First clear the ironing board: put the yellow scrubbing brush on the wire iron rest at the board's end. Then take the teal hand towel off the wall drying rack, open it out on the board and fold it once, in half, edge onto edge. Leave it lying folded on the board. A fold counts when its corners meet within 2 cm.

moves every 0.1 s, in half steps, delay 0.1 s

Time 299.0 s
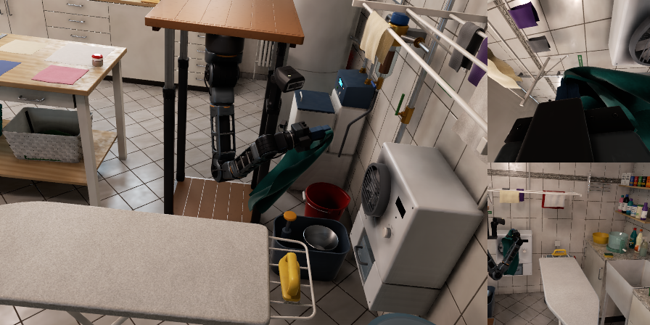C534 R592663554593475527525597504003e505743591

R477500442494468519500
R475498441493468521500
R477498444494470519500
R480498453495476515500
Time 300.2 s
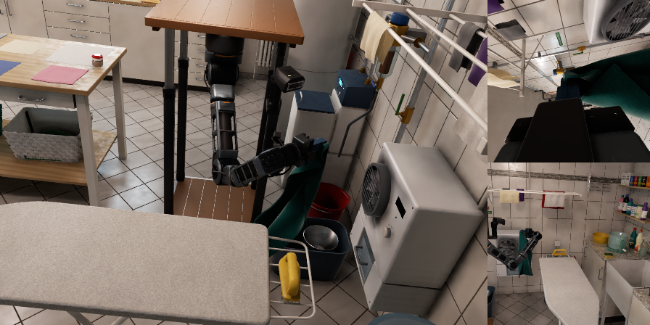C534 R583664533579500562500600500003e507722558

R501498503
hold
R499496502
hold
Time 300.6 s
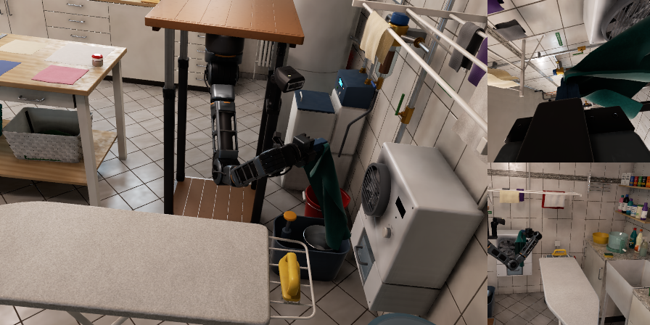C534 R584664533579500562500600500003e507722558

hold
hold
hold
hold
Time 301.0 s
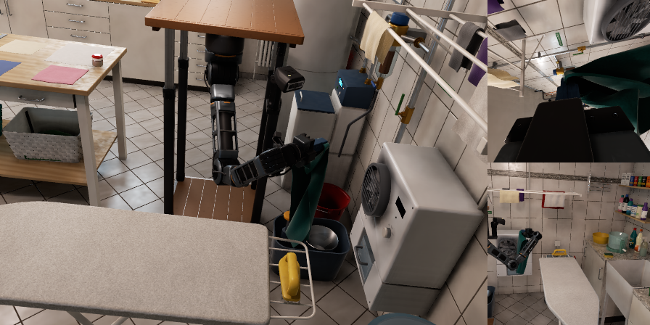C534 R584664533579500562500600500003e507722558

hold
hold
hold
hold
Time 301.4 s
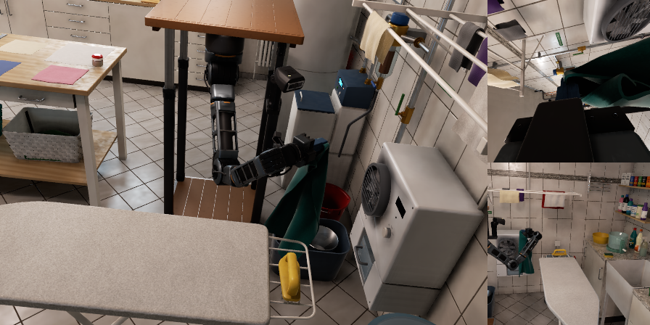C534 R584664533579500562500600500003e507722558

hold
hold
hold
hold
